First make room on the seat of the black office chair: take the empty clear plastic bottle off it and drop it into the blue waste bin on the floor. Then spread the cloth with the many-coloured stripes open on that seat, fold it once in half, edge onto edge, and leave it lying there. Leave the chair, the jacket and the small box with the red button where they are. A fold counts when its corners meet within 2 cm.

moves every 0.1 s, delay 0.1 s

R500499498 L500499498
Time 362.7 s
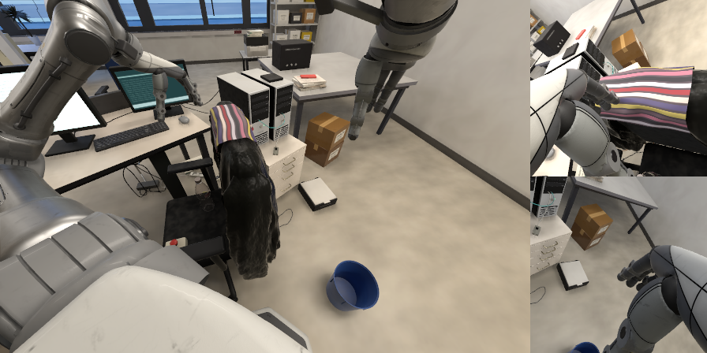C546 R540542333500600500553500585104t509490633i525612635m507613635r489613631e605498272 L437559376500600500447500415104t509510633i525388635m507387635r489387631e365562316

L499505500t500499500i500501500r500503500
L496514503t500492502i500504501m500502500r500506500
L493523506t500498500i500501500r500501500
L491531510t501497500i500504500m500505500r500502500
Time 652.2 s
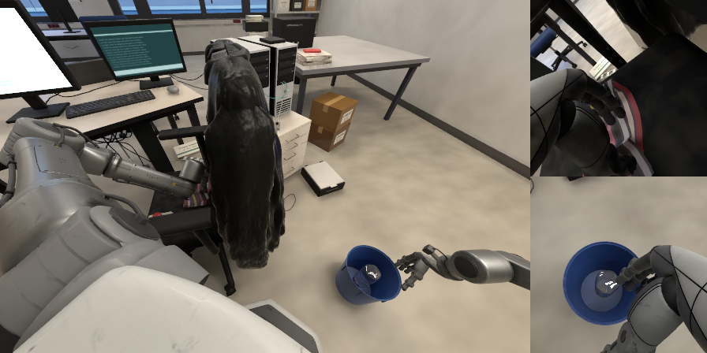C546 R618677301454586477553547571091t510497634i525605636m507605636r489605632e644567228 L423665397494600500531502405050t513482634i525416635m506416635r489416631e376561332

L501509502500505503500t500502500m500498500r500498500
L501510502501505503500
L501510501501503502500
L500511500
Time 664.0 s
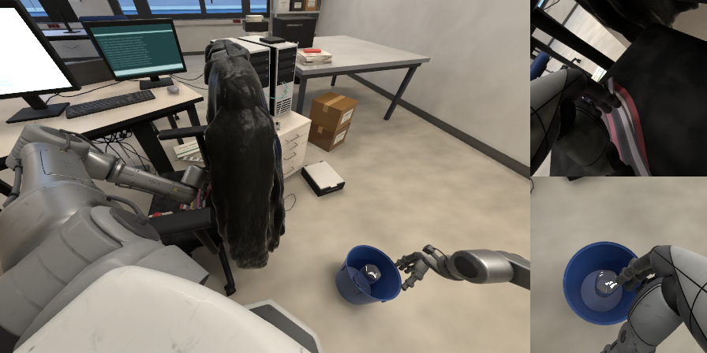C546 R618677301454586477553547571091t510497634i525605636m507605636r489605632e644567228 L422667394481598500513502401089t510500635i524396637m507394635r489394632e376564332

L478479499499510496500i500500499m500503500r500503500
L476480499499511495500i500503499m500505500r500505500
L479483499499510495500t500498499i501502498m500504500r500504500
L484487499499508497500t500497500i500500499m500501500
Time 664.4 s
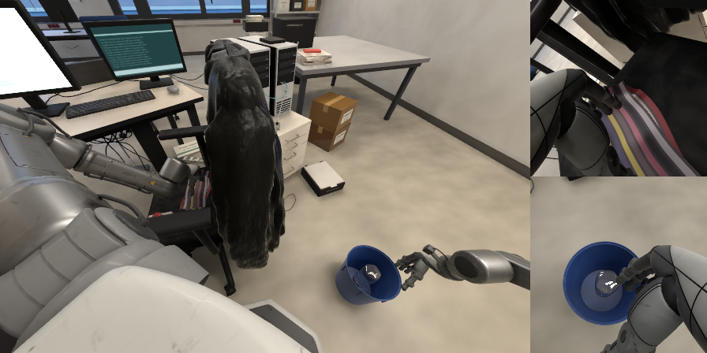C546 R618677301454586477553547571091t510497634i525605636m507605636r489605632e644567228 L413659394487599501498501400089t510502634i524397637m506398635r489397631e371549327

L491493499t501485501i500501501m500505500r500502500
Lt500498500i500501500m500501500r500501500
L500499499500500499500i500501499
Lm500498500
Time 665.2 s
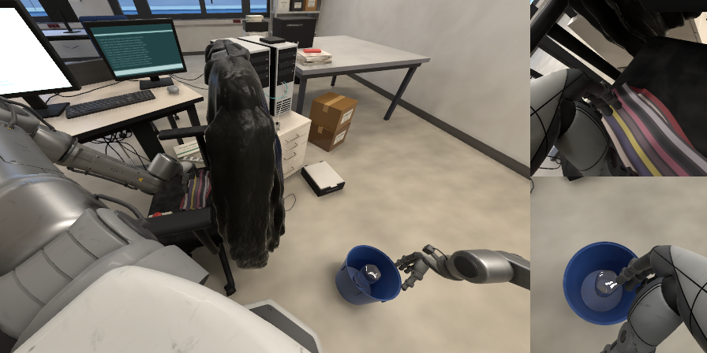C546 R618677301454586477553547571091t510497634i525605636m507605636r489605632e644567228 L410656394489599500493500400086t510500634i525398636m506398635r489397631e371542325

L488472506502498502500t499503500i500497500m500496500r500496500
L485466508502498503500t500502500i500498500m500498500r500498500
L482460510502497503500t499505500i500495500m500495500r500495500
L480458511502497503500t500502500i500498500m500498500r500498500
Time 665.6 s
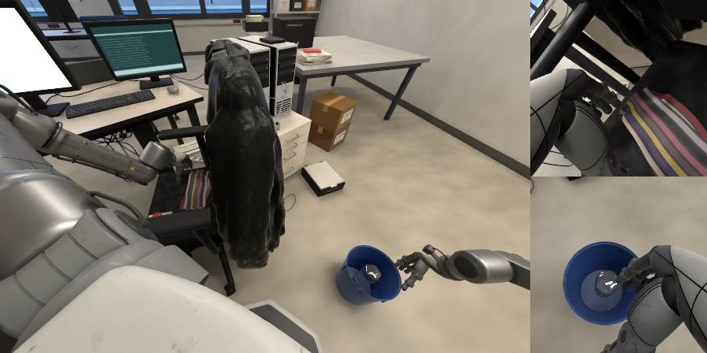C546 R618677301454586477553547571091t510497634i525605636m507605636r489605632e644567228 L404646397486599502496502400093t510503634i525395636m507395635r489394631e371532323

L481461510502497503500t499504500i500496500m500496500r500496500
L484467508501497502500t500502500i500498500
L488474506501498502500t499504499i500496499m500494499r500495499
L491480504501499502500t499506497i500494497m500492497r500492497
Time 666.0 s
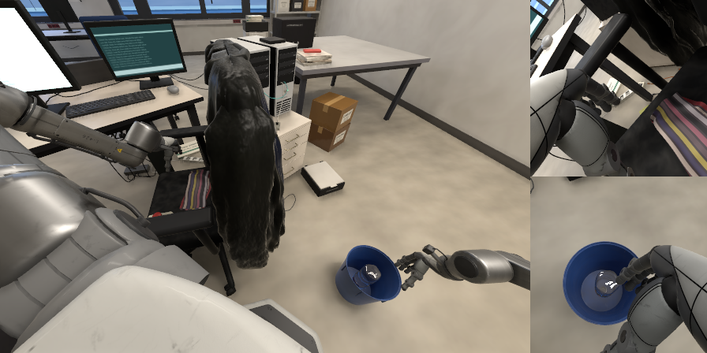C546 R618677301454586477553547571091t510497634i525605636m507605636r489605632e644567228 L396629402483598504500504400102t509508634i525389635m507390636r489390632e374519319

L495489502501499501500t499510495i500490495m500490496r500490495
Lt499511494i500488493m500490494r500491495
L500499499t499510495i500487493m500492494r500491495
Li500490493
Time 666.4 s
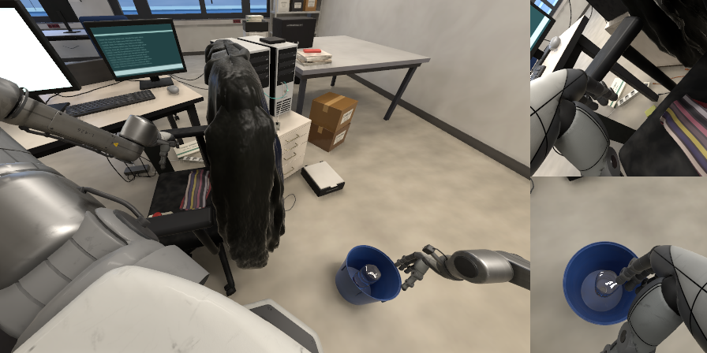C546 R618677301454586477553547571091t510497634i525605636m507605636r489605632e644567228 L394624403481598505502505400104t508518629i525381632m507379631r489379627e375516317

Li500497497r500497498
Lm500499500
hold
hold
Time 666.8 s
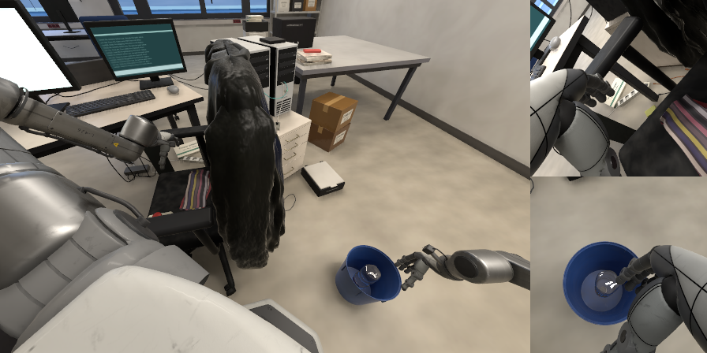C546 R618677301454586477553547571091t510497634i525605636m507605636r489605632e644567228 L394624403481598505502505400104t507523626i525375627m507374627r489373623e375516317

hold
hold
hold
hold
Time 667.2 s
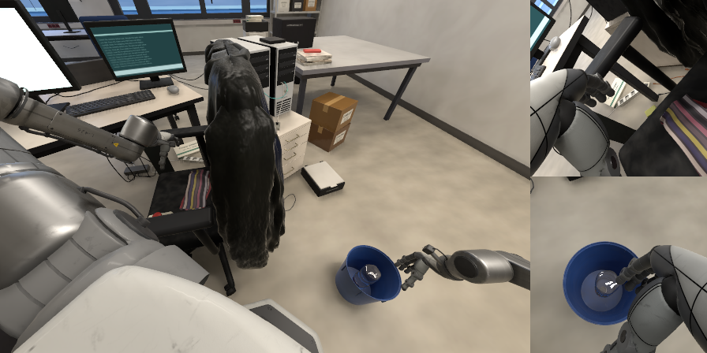C546 R618677301454586477553547571091t510497634i525605636m507605636r489605632e644567228 L394624403481598505502505400104t507523626i525375627m507374627r489373623e375516317

hold
hold
hold
hold
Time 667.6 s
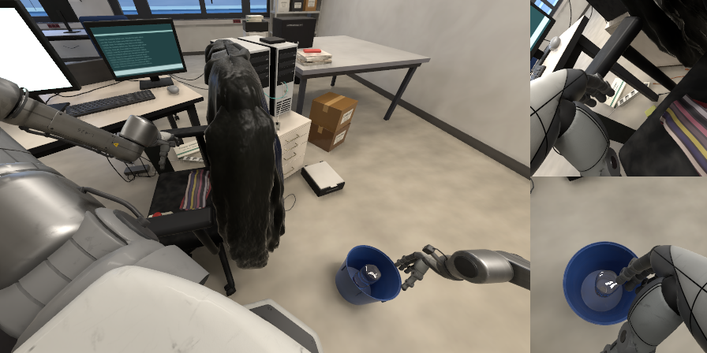C546 R618677301454586477553547571091t510497634i525605636m507605636r489605632e644567228 L394624403481598505502505400104t507523626i525375627m507374627r489373623e375516317

done
